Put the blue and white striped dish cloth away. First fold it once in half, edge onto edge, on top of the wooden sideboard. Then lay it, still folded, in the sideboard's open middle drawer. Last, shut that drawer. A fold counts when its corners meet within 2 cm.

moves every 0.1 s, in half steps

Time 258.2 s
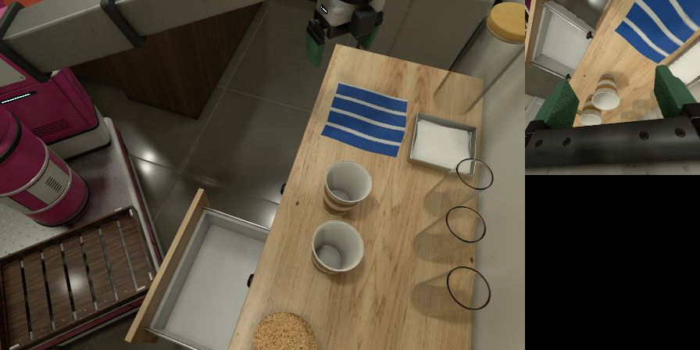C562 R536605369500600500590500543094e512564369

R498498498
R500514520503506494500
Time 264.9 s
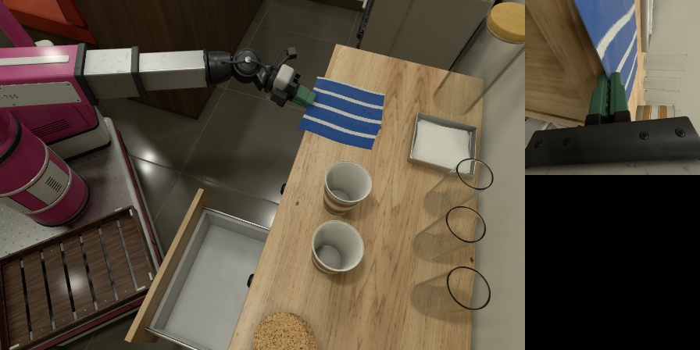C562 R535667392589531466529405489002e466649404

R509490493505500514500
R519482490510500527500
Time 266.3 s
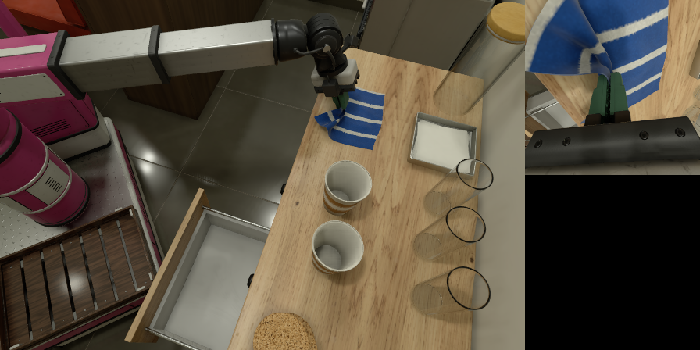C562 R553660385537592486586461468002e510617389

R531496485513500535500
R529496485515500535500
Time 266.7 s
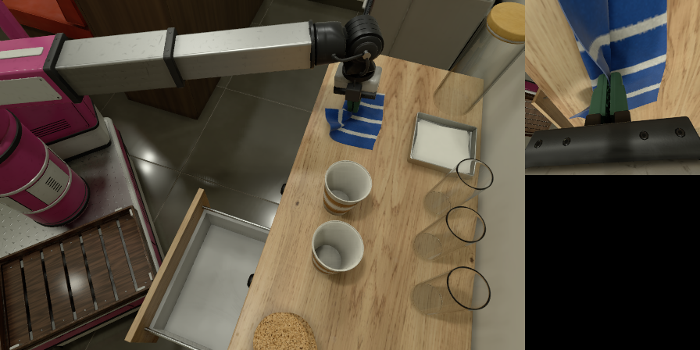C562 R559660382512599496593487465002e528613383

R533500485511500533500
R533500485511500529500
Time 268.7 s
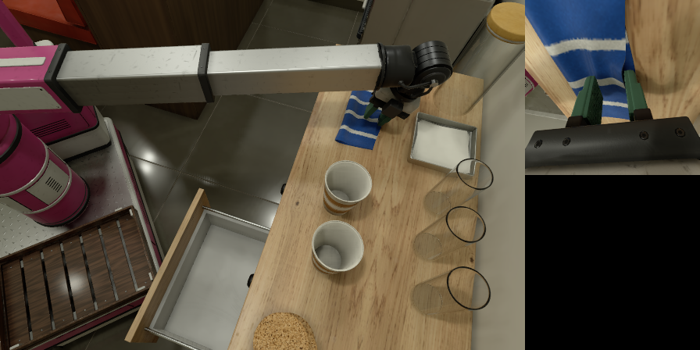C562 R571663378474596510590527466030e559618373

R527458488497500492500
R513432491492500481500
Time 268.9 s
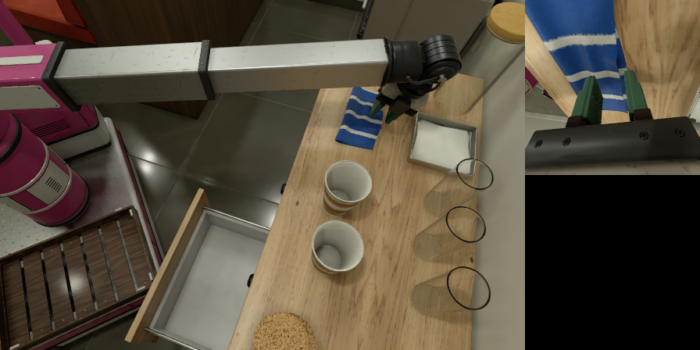C562 R575658376478597508591524466030e560614372

R486420499489494471509
R470436503494470474500
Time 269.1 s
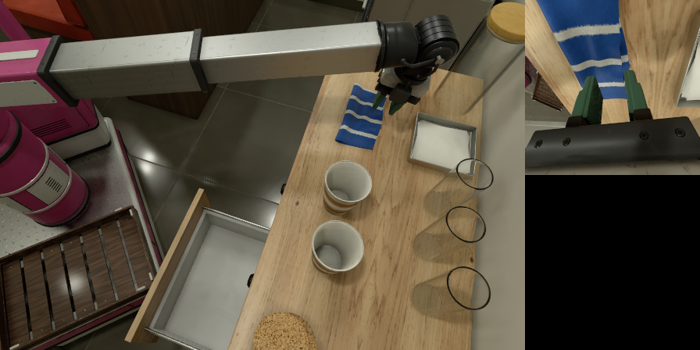C562 R573650377489599504594512469030e555606374

R470464501499444486517
R472482500501430494500
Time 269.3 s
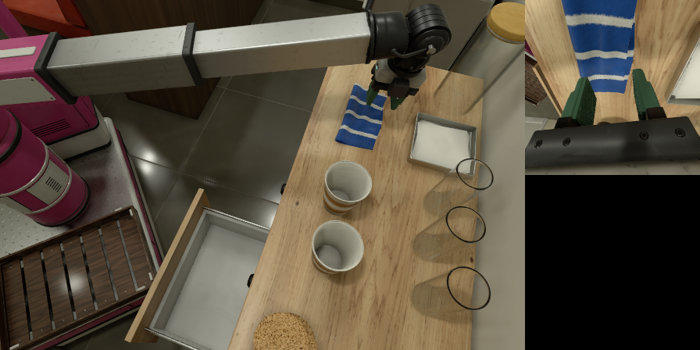C562 R570648377492600502599509491047e550602375

R468484501502428496508
R466484501502428496500
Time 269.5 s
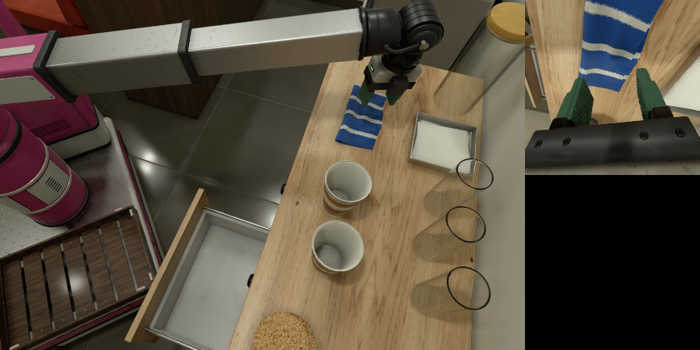C562 R567646377493600500598507517055e546601376

R464484501504428496509
R464484501504428496500
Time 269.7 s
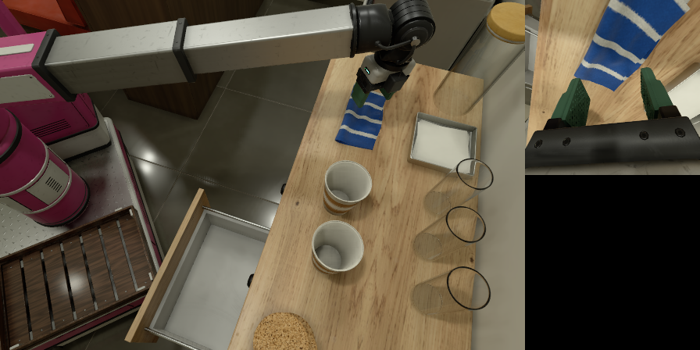C562 R564645377494600500593506536064e542600376

R464486501502428496508
R464486503502428496500
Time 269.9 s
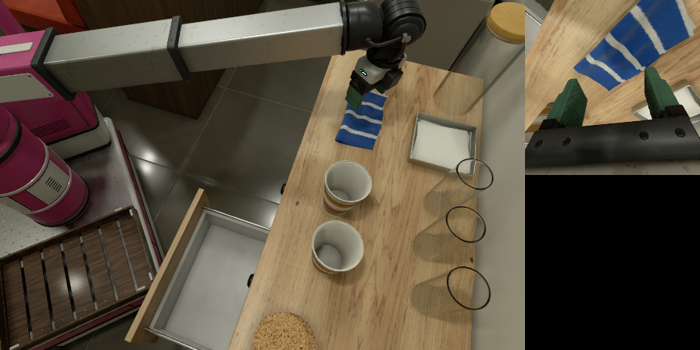C562 R559644377496600499577503564072e537599377

R464486503502428496508
R464484503504428496500
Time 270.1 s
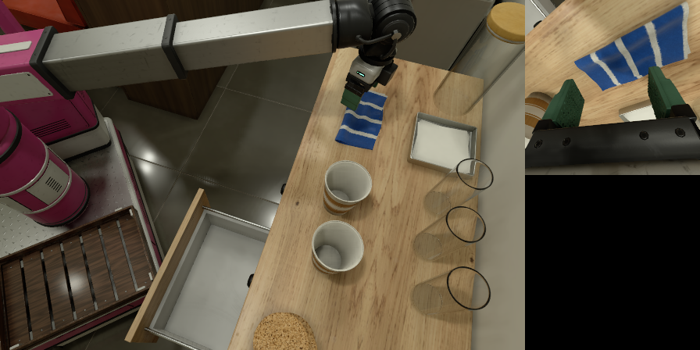C562 R556643378498600499558502581080e533598377

R466484501502432496500
R478488500502456496500
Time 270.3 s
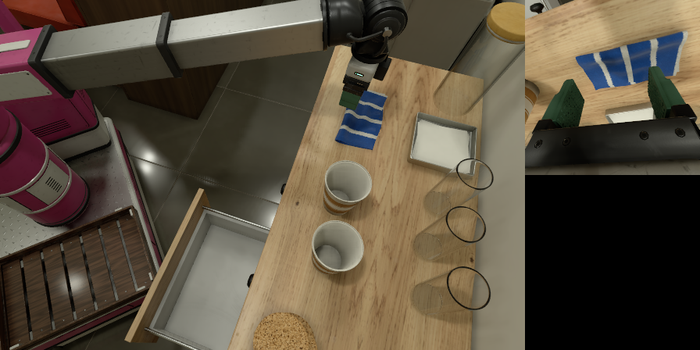C562 R552641378500600500538501593080e529597377

hold
hold
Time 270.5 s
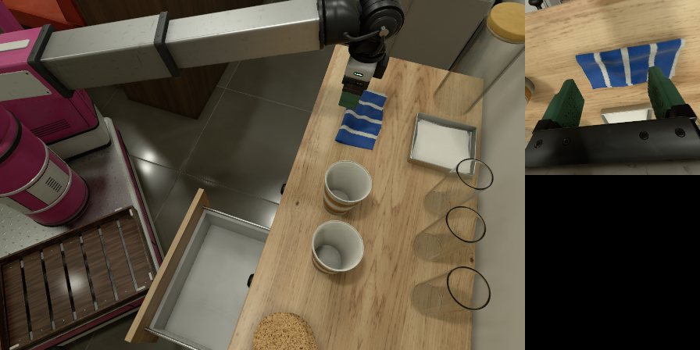C562 R552641378500600500535500594080e527596377

hold
R518532494
R535566489
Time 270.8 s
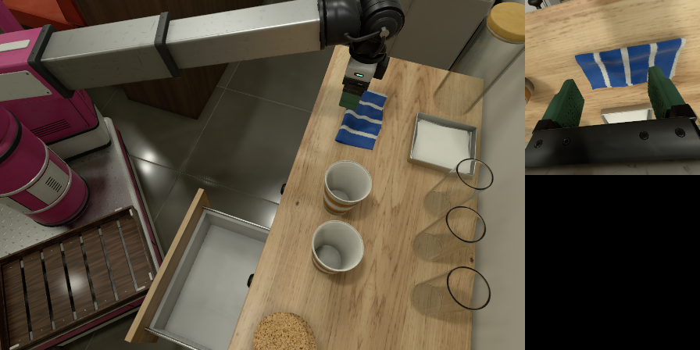C562 R553643378500600500535500594080e528598377

R545584486
R541580484
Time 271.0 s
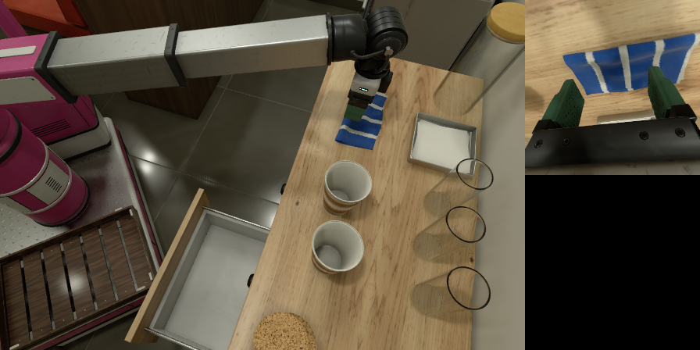C562 R558653377500600500536500593080e533607376

R533568487
R521556490
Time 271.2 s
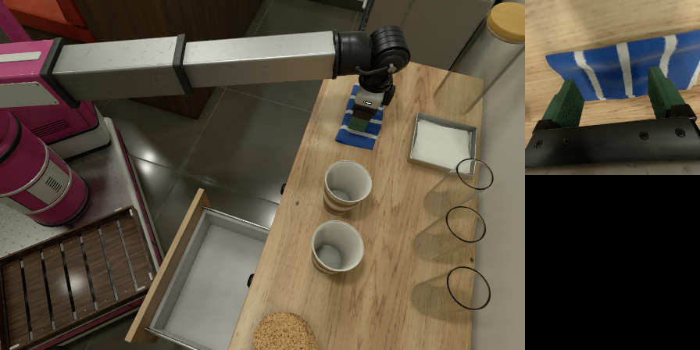C562 R562661375500600500536500593080e537614375

R510540495
R502528498
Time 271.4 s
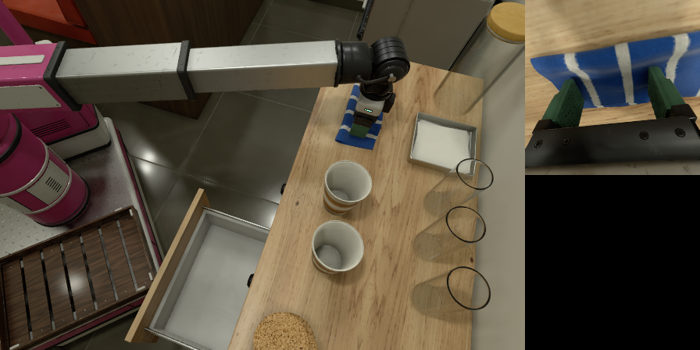C562 R563666375500600500536500593080e538618374

R500512498
R498502500500504500500
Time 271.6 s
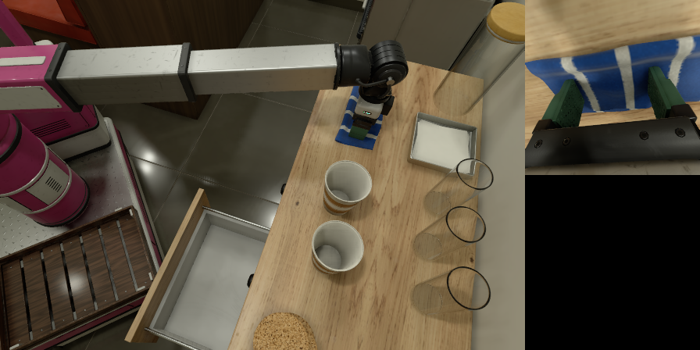C562 R563667375500600500536500593080e538619374

R490502503500524500500
R481502508500546500500
